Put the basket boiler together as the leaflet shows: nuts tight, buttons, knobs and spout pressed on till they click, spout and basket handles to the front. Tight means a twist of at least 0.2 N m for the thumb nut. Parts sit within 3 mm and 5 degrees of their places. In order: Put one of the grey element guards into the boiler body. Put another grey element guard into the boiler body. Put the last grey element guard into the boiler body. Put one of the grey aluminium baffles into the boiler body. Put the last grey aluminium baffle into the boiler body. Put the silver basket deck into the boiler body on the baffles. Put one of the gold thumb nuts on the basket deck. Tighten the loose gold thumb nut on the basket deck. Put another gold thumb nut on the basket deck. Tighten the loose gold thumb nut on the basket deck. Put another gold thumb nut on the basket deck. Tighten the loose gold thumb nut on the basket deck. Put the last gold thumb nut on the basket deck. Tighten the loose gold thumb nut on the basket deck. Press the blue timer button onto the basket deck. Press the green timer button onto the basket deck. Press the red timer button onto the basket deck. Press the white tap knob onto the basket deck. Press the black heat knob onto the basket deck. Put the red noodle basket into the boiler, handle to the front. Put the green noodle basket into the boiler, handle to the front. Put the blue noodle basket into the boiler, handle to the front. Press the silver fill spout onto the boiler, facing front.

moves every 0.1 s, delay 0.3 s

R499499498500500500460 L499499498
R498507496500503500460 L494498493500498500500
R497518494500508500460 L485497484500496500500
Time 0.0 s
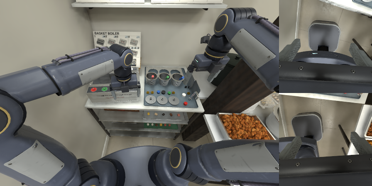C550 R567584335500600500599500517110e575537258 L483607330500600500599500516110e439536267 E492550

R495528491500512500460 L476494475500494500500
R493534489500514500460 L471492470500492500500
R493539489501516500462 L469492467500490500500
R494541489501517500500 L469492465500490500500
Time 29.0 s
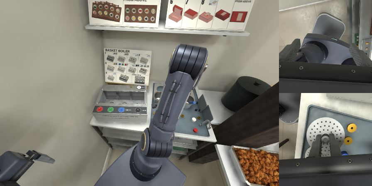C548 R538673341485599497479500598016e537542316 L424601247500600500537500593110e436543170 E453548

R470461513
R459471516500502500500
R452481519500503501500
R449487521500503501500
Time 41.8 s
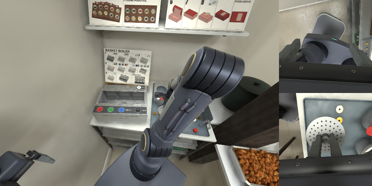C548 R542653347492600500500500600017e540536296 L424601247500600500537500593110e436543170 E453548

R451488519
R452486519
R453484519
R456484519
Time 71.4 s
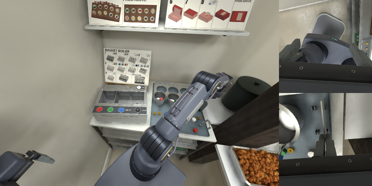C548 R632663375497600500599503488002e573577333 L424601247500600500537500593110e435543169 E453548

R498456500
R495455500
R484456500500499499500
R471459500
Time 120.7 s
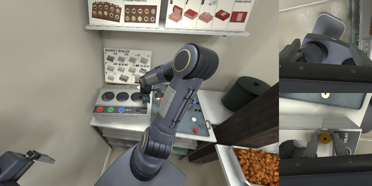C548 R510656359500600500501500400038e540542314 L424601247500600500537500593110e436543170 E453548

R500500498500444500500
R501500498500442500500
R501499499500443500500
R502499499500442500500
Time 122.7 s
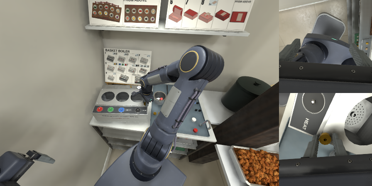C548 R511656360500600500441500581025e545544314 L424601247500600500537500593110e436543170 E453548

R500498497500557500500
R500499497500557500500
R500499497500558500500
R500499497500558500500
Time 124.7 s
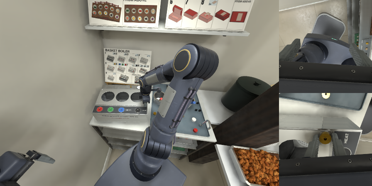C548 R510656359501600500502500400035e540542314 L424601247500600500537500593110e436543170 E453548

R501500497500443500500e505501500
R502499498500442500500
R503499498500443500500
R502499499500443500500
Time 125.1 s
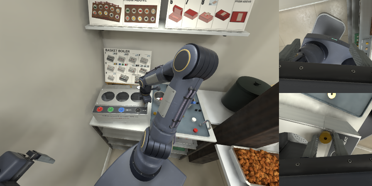C548 R510657359500600500542500409033e540542314 L424601247500600500537500593110e436543170 E453548

R502499499500443500500
R502500499500443500500
R502500499500443500500
R502499499500442499500
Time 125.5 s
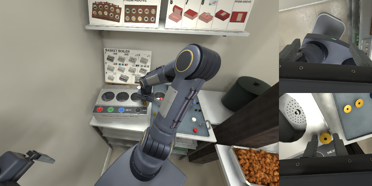C548 R510657359500600500596500471033e541542314 L424601247500600500537500593110e436543170 E453548

R502499500500443499500
R501499500500443500500e505502501
R501499500500443500500
R501499501500443500500
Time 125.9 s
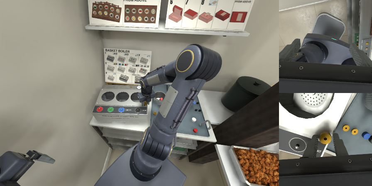C548 R511657359501600500586499551033e542542313 L424601247500600500537500593110e436543170 E453548

R500499501500443500500
R500499501500443499500
R500499501500442499480
R500499501500443500500e507504503
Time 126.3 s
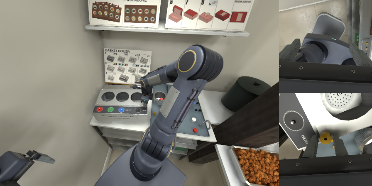C548 R512657359500600500529500596033e543543314 L424601247500600500537500593110e436543170 E453548

R499500500500446500500
R500500499500466500500
R499499499500487500500
hold
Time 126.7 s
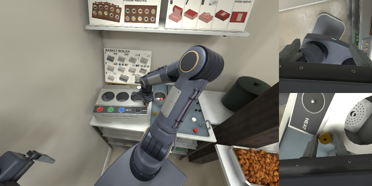C548 R511656360500600500441500581031e545544315 L424601247500600500537500593110e436543170 E453548

hold
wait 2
R500500499500523500500
R501500498500546500500
R501500498500557500500
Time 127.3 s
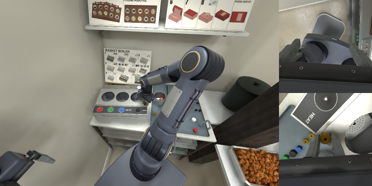C548 R511656360500600500426500567024e546544315 L424601247500600500537500593110e436543170 E453548

R500500498500557500500
R500500498500558500500
R500500498501557500500
R500500498501556500500
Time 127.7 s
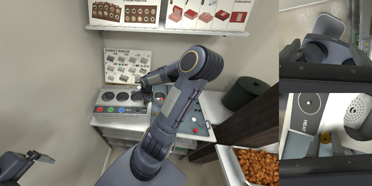C548 R512657360501600500469500595024e544543315 L424601247500600500537500593110e436543170 E453548

R500500498501557501500
R499500498500558501500
R499500497500558500500
R498501497500558500500e501501501
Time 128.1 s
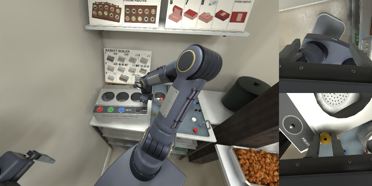C548 R512657359501600500541499591024e542542314 L424601247500600500537500593110e436543170 E453548

R498501498500556500500
R498501498500556501500
R498500498500557501500
R498500499500558501500
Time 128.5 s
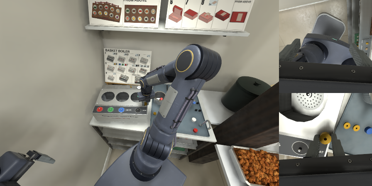C548 R511657359501600501598499520024e542542313 L424601247500600500537500593110e436543170 E453548

R499500499500558501500
R499500499500557501500
R499500499500556501514
R499500499500556500508
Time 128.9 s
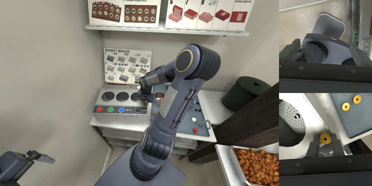C548 R510657359501600500581500441024e541542313 L424601247500600500537500593110e436543170 E453548

R499500499500549500500
R499499499501511500500
R500499499500469501500
R500500498500447500500e505501500
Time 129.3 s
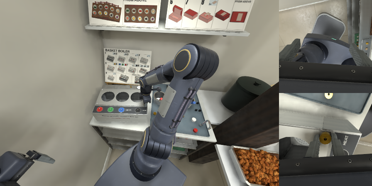C548 R510657359501600500511500401031e540542314 L424601247500600500537500593110e436543170 E453548

R501500499500443500500
R501499499500444500500
R500499499500443500500
R501499498500443500500
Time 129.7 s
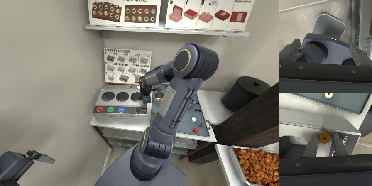C548 R510657359500600500534500406032e540542314 L424601247500600500537500593110e436543170 E453548

R502500498500442500500
R503500499500442500500
R503500500500444500500
R501500500500443499500
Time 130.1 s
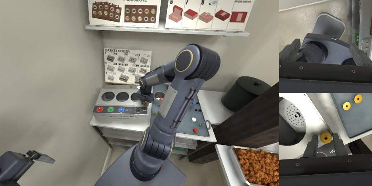C548 R510657359500600500592500461032e541542314 L424601247500600500537500593110e436543170 E453548

R500500500500443499500e505503502
R501499500500442500500
R502499500500442500500
R501499500500443500500
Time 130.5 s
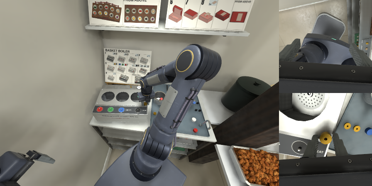C548 R511657359500600500591500542032e542542314 L424601247500600500537500593110e436543170 E453548

R501499501500444499500
R501499501500443499500
R500500500500442500481e507503503
R500499500499442500500
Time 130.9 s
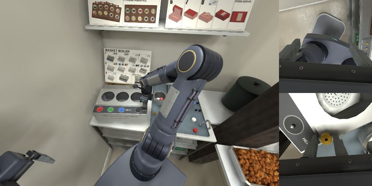C548 R511657359500600501539499592032e543543314 L424601247500600500537500593110e436543170 E453548

R500499501500451500500
R500499500500490500500
R501500498500531500500
R501500498500553500500
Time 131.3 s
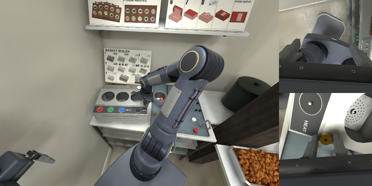C548 R511657360500600500449500586032e545544315 L424601247500600500537500593110e436543170 E453548

R501500498500558500500
R500500497501557500500
R500500497501558500500
R500500497500558500500
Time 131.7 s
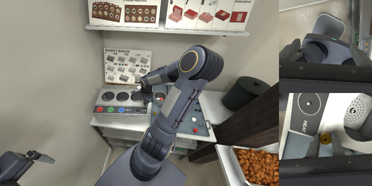C548 R511657360500600500470500595025e545543315 L424601247500600500537500593110e436543170 E453548

R499500497500558500500
R499500497500557500500
R499500497500558501500e501501500
R499500497500558501500
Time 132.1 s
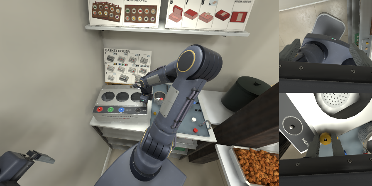C548 R511657359501600501550499587024e542542314 L424601247500600500537500593110e436543170 E453548

R499500497500557501500
R498500498500556500500
R498500499500557500500
R498500500500557501500
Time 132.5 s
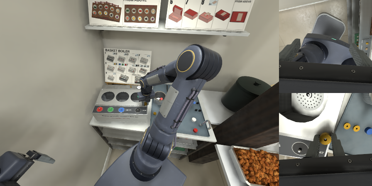C548 R511657359501600501595499530024e542542313 L424601247500600500537500593110e436543170 E453548

R498500501500558501500
R499500501500557501500
R499500500501557501515
R499500500501557500510
